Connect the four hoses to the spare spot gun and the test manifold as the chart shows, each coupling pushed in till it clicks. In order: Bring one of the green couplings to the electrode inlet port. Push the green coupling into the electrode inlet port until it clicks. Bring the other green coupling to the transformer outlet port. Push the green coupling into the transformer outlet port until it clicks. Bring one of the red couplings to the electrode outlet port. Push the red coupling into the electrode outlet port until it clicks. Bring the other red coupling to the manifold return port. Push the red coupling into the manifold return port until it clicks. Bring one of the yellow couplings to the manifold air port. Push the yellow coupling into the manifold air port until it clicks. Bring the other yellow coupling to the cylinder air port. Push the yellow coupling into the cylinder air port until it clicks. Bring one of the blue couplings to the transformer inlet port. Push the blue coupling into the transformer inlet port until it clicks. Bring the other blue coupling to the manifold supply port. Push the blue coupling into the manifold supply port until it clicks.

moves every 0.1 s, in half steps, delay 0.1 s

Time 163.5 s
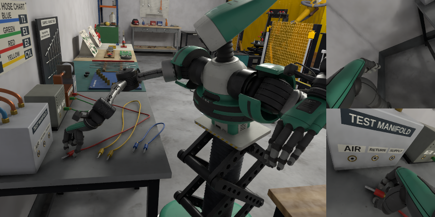C522 R419625442485596477413498550013t515527624i515566625m506544575r490540566l479539560e460576525 L572570368500600500585500552096t515512623i521394624m504394625r487393622l472396602e652578400

R500508500
R500500500t499499501
R499500501
hold
hold
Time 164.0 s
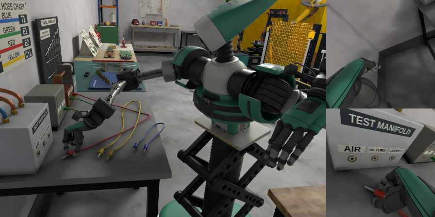C522 R419625442485596477413498550013t515527625i515566625m506544575r490540566l479539560e460576525 L572570368500600500585500552096t515512623i521394624m504394625r487393622l472396602e652578400

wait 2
R500504500
R500506500t500504500i500498500
Rt500506500i500496500
R500506500i500496500
Rt500507499i500496500
Rt499507499i500496500
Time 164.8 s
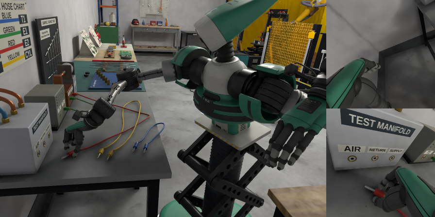C522 R419625442485596477413498549009t516530625i516563625m506544574r490540566l479539560e460576525 L572570368500600500585500552096t515512623i521394624m504394625r487393622l472396602e652578400

Ri500495500
Rt499503499i500497499
Rt500510496i502490496m500500498r500500498l500500498
Rt501518493i503484493m500500497r500500497l501500497
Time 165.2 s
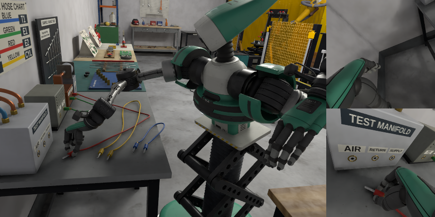C522 R419625442485596477413498549004t516533625i515560626m506544574r490540566l479539560e460576525 L572570368500600500585500552096t515512623i521394624m504394625r487393622l472396602e652578400

Rt501521492i503483493m500500497r500500497
Rt501520493m500500497r500500497l501501497
Rm500500497r500500497
Rm500500497r500500497l500500498
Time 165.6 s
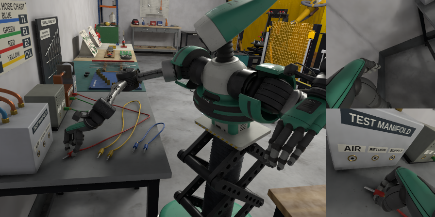C522 R419625442485596477413498550003t516534624i516559625m506544571r490540563l479539556e460576525 L572570368500600500585500552096t515512623i521394624m504394625r487393622l472396602e652578400

Rm500500497r500500497l500500498
hold
Rm500500497r500501497l500501498
hold
Rt502523491i504480492m500500497l500501498
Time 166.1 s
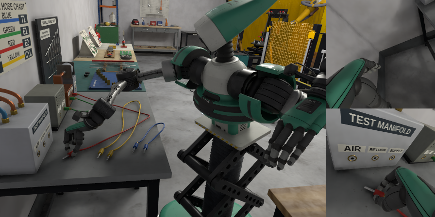C522 R419625442485596477413498550003t516534624i516559625m506544567r490541559l479540553e460576525 L572570368500600500585500552096t515512623i521394624m504394625r487393622l472396602e652578400

R500498503t502526489i504477490m500500497r500501499
R500492503t502527489i503476489m500501498l500501499
R500486500t502523491i500478490r500501499
R501482499t504515496i500486495m500501499r500501499
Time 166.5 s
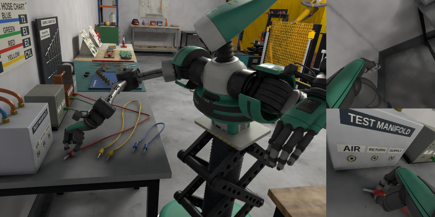C522 R419625442485596477413498550002t514535624i518559625m506545563r490542557l478541551e460576525 L572571368500600500585500552096t515512623i521394624m504394625r487393622l472396602e652578400

R501480499t504511497i500489497m500500499
R499480499i499489496
R497486500
hold
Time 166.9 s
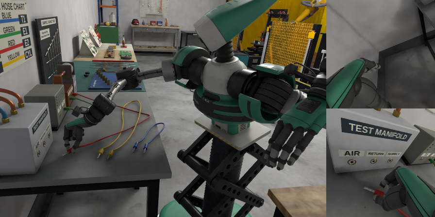C522 R419621442485596477413498550003t516534624i516560625m506545562r490543556l478542551e460575525 L572570368500600500585500552096t515512623i521394624m504394625r487393622l472396602e652578400

hold
hold
R501498501499504499500
R501494501495510497500
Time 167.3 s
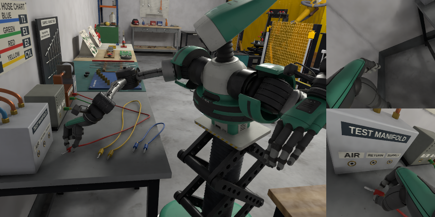C522 R419620442485596477413498550003t516534624i516559625m506545562r490543556l478542551e460574525 L572570368500600500585500552096t515512623i521394624m504394625r487393622l472396602e652578400

R499490501493516495500
R496490501493520493500
R494488502493522493500
R494490502492522494500
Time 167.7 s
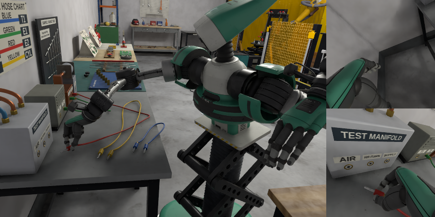C522 R419619442485596475418502557003t516534624i516559625m506545562r490543556l478542551e460575524 L572570368500600500585500552096t515512623i521394624m504394625r487393622l472396602e652578400

R496490501492522494500
R494492502492522494500e499494490
R494492502493522493500
R494492502493520493500
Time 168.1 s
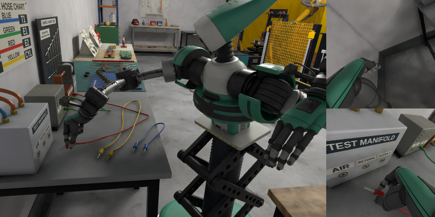C522 R417616442486595471430511571003t516534624i516559625m506545562r490543556l478542551e460574521 L572570368500600500585500552096t515512623i521394624m504394625r487393622l472396602e652578400

R494496502492520494500
R493498501492522494500
R494500500493522493500
R494498500492522494500
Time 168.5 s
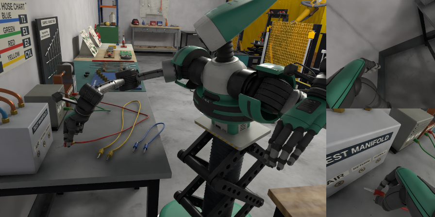C522 R416615443486594468443519580003t515534624i516559625m506545562r490543556l478542551e460575519 L572570368500600500585500552096t515512623i521394624m504394625r487393622l472396602e652578400

R493498501492520494500t504512496i501490497
R491500502492520494500
R491500502492522494500
R490500501492522494500
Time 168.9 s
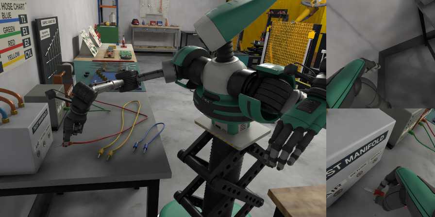C522 R414615443485592465457526587003t516535624i516560625m506545562r490543556l478542551e461575516 L572570368500600500585500552096t515512623i521394624m504394625r487393622l472396602e652578400

R490500501493522493500
R492500499493522493500
R494500500492520494500i502488496
R493500501493516495500
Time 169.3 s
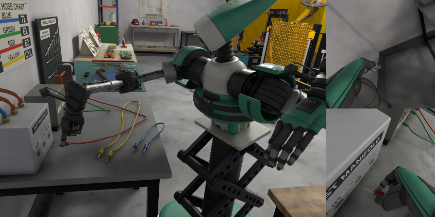C522 R412615442484591462474533591002t516535624i516560625m506545562r490543556l478542551e461576513 L572570368500600500585500552096t515512623i521394624m504394625r487393622l472396602e652578400

R493498501495512497500
R494498500497510497500
R499500499499506499500
Rt498506498m500500501
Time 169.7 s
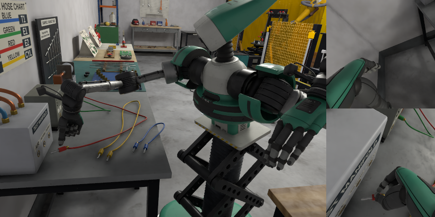C522 R411615442483590460484537591000t518541622i517553623m506545562r490543556l478542551e462576512 L572570368500600500585500552096t515512623i521394624m504394625r487393622l472396602e652578400

Rt498507498i501494498
Rt497497502i499503502m500498512r500498510l501497509
Rt498498502
Rt498499502i500500502m500500509
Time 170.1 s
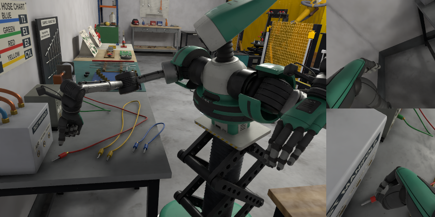C522 R411615442482590460485538591000t517541623i517554624m506544566r490541559l479540553e462576512 L572570368500600500585500552096t515512623i521394624m504394625r487393622l472396602e652578400

Rt499502501i500497501
Rt500504500i501495500
Rt500502500i500497500
Rt500493501i500508501m499500506
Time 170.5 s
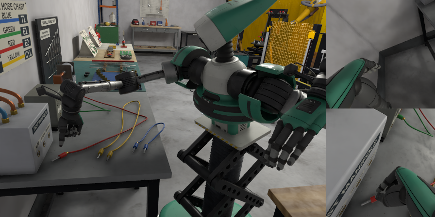C522 R411616442482590460485538591000t515541625i516554626m506544574r490541566l479539560e462576512 L572570368500600500585500552096t515512623i521394624m504394625r487393622l472396602e652578400

Rt499476503i500526503m498507527
Rt501465502i504543501m499533545
Rt501462498i504539498m499555540
Rt501470495i506527495
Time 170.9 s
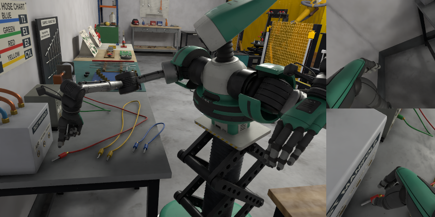C522 R411616442482590460485538591032t515519628i517578629m504553605r490541566l479539560e462576512 L572570368500600500585500552096t515512623i521394624m504394625r487393622l472396602e652578400

Rt500481496i505513497m502526504
Ri503509498m502514500
hold
hold
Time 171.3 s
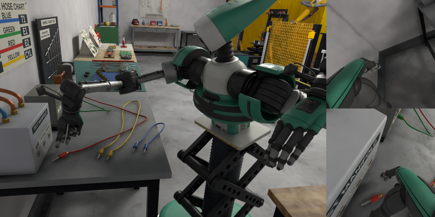C522 R411616442482590460485538591096t515488623i523603625m506602626r490541566l479539560e462576512 L572570368500600500585500552096t515512623i521394624m504394625r487393622l472396602e652578400

R500498497503494500500t500504501i500497501m500497500
R503496495507488502500t500507501i500493501m500497499
R503492492510480502500t500508501i500492501m500493500
R504490489513476502500t499509500i500492500m500489500
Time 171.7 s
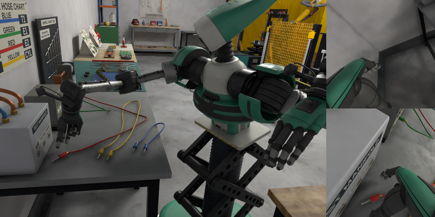C522 R411615442484591462481535592096t516492624i524602625m507603625r490541566l479539560e462575511 L572570368500600500585500552096t515512623i521394624m504394625r487393622l472396602e652578400

R504492489513474502500t499511500i500490500m500487500
R504496489513474502500t500512500i500488500m500488500
R502496490513474502500t500513500i500488500m500488500
R501496492514474504500t500513500i500488500m500488500
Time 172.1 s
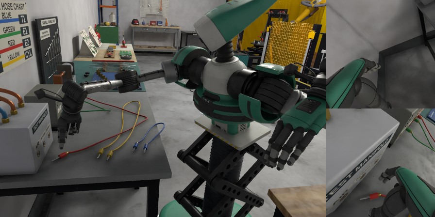C522 R412614440489594468463526589069t515505624i523588625m506589625r490541566l479539560e462573509 L572570368500600500585500552096t515512623i521394624m504394625r487393622l472396602e652578400

R502498493514474504500t500512500i500488500m500488500
R500498494513476502500t500510500i500488500m500488500
R499500496513476502500t500509500i500495500m500490500
R499500499513474502500t500502500i500495500m500495500
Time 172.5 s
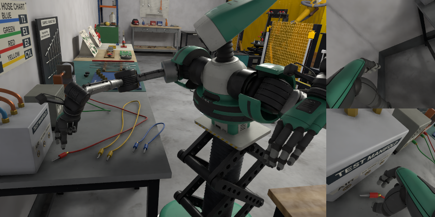C522 R412614438493597476446517583038t515520624i524573625m506574625r490541566l479539560e462572507 L572570368500600500585500552096t515512623i521394624m504394625r487393622l472396602e652578400

R499504499513474502500t500503500m500497500
R499506499513474502500t500502499m500498499
R499510499514474504500t501511497i500495498m500494498r500500498l500500498e497492503
R499512499514476504500t500501500i500499500m500499500r500499500l499500500
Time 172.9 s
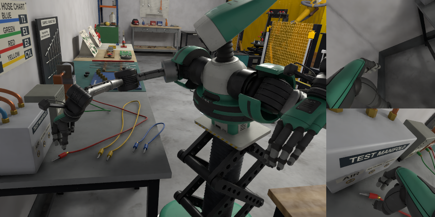C522 R412615438495599484431508572028t515525624i524568625m506567625r490541566l479539560e461571508 L572570368500600500585500552096t515512623i521394624m504394625r487393622l472396602e652578400

R497514497513476502500t501506499i500496499m500497499r500500499l500501499
R497514497511478501500t500496502i500502501m500503501r500500501l500500501
R497512497508484501500t500497501
R499508499504490502500
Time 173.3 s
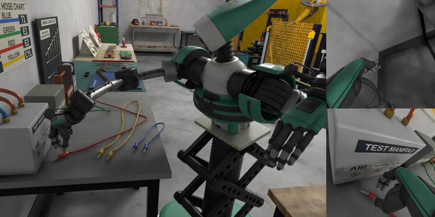C522 R411618438495600493419500558019t516530623i524565625m506565624r490540565l479539559e461571508 L572570368500600500585500552096t515512623i521394624m504394625r487393622l472396602e652578400

R500504500501494501500
hold
hold
R501500499501500499500
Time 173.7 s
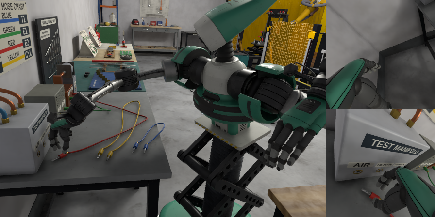C522 R411619438495600495416498554026t515527624i524567625m506567625r490540566l479539560e461571508 L572570368500600500585500552096t515512623i521394624m504394625r487393622l472396602e652578400

R501504499504502499500
R503508500504502499500
R501510501
R501510501
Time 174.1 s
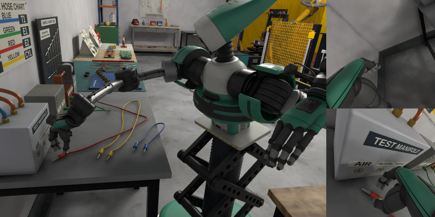C522 R412620438496600497416498555026t515527624i524567625m506567625r490540566l479539560e462571507 L572570368500600500585500552096t515512623i521394624m504394625r487393622l472396602e652578400

R500510500
R500510500
R500510500
R501508499
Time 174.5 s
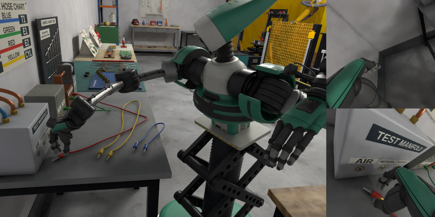C522 R412622438496600498416498555026t515527624i524567625m506567625r490540566l479539560e462572507 L572570368500600500585500552096t515512623i521394624m504394625r487393622l472396602e652578400

R501506499
R503506500
R501504501
R499502501
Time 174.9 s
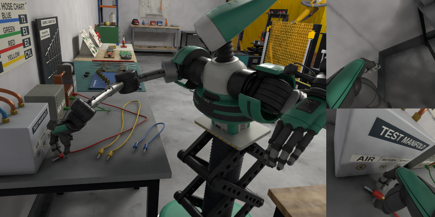C522 R412624438496600498416498555026t515527624i524567625m506567625r490540566l479539560e462573507 L572570368500600500585500552096t515512623i521394624m504394625r487393622l472396602e652578400

R499502501
R500504500
R500504500
R501504501
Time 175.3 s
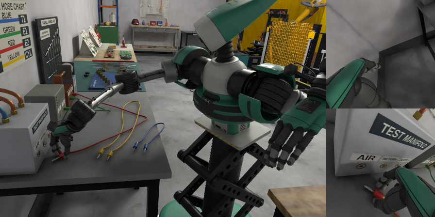C522 R412625438496600498416498555026t515527624i524567625m506567625r490540566l479539560e462573507 L572570368500600500585500552096t515512623i521394624m504394625r487393622l472396602e652578400

R500504500
R500506500
R500500500
hold
Rt499500500
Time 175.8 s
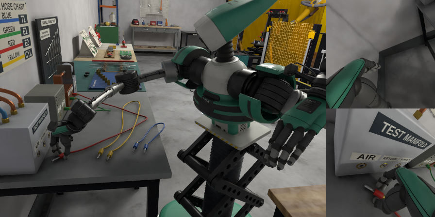C522 R412625438496600497416498555025t515527624i524567625m506567625r490540566l479539560e462574507 L572570368500600500585500552096t515512623i521394624m504394625r487393622l472396602e652578400

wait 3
R500502500
R500504500t500502500i500497500m500498500
Rt500504500i500495500m500495500
R501504501i500495500
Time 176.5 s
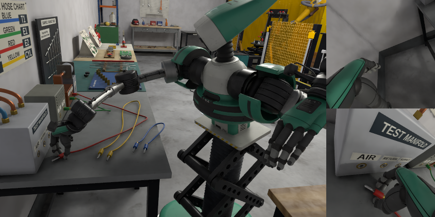C522 R412625438496600497416498555023t515527624i524566625m506566625r490540566l479539560e462574507 L572570368500600500585500552096t515512623i521394624m504394625r487393622l472396602e652578400

Rt500504500i500495500m500495500
Rt500504500i500495500m500495500
Rt500505500i500494500m500495500
R499506501t500505500i500494500m500495500
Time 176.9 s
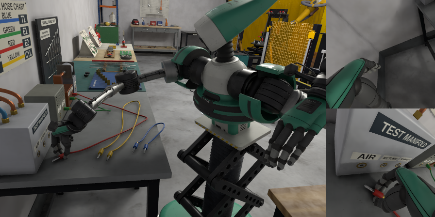C522 R412625438496600497416498555016t515530625i524560626m506560625r490540566l479539560e462574507 L572570368500600500585500552096t515512623i521394624m504394625r487393622l472396602e652578400

Rt500502500i500498500m500499500
R499506501t500509497i499497498m500497498r500500499l500500499
Rt501515495i498494497m499495497r500500497l501500497
Rt502520493i498491496m499493496
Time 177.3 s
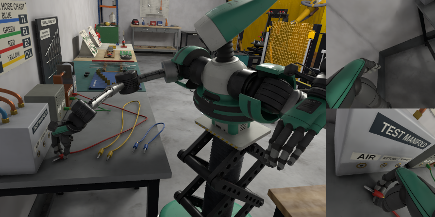C522 R412625438496600497416498555013t515530625i524558626m507558625r490540566l479539560e462574507 L572570368500600500585500552096t515512623i521394624m504394625r487393622l472396602e652578400

Rr500500497l501501497
Rm500493497r500500497l501500497
Rr500500497l500500498
Rt501517495r500500497l500500498
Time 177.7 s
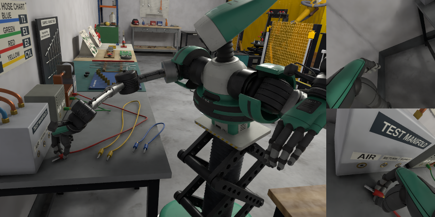C522 R412625438496600497416498555011t515532624i523558625m506558625r490540561l480539555e462574507 L572570368500600500585500552096t515512623i521394624m504394625r487393622l472396602e652578400

hold
Rm499492497r500501497l500501498
Rt502519494i498490497m499492496
R500500503t502520493m499491496l500501498
R500494503i498489496r499501499l500501499
